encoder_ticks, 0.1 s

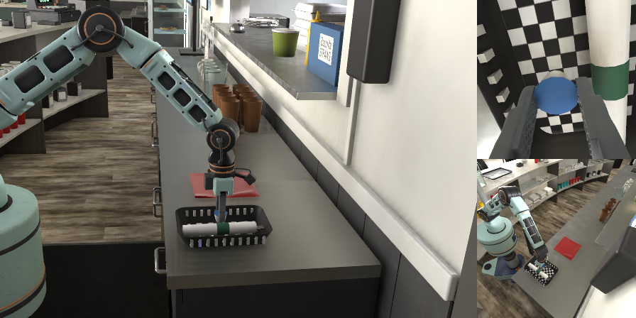R joints 33 48 -21 90 22 46 -19, 443 -447 35, 0 0 -100, -69 -72 0, 32. Torso joints 210. Camera -526 -1164 642, 77 53 -34, 58 -81 4
2426,2594,1810,3072,2293,2571,1832,32,210

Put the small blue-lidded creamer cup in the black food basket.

2432,2616,1819,3070,2300,2552,1828,48,210
